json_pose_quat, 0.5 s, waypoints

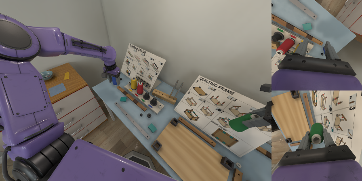R 426 -391 1062, 8 14 -99, 88 -48 0, 43. L 520 320 982, 0 0 -100, 9 100 0, 58. Base. Camera 123 24 1442, 61 21 -76, 32 -95 0
{"right": {"position": [0.426, -0.391, 1.062], "rotation": [0.040, -0.858, -0.507, -0.072], "gripper": 0.043}, "left": {"position": [0.520, 0.320, 0.982], "rotation": [0.000, -0.047, -0.999, 0.000], "gripper": 0.058}, "base": [0.000, 0.000, 0.000]}

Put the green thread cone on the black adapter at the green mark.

{"right": {"position": [0.466, -0.266, 1.061], "rotation": [0.048, -0.836, -0.542, -0.075], "gripper": 0.033}, "left": {"position": [0.520, 0.320, 0.981], "rotation": [0.001, -0.047, -0.999, 0.000]}}
